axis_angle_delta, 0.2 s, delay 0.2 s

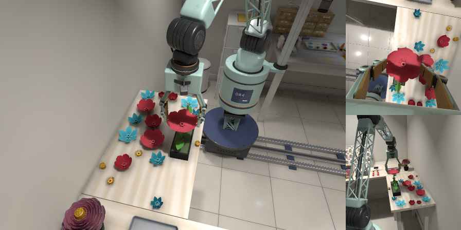R 724 -303 211, 0 0 -100, 3 -100 0, 120. Base. Camera 1278 -208 788, -69 -17 -70, -23 97 0

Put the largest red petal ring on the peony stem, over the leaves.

position: 0.1 0.0 -1.1; gripper: 11.5
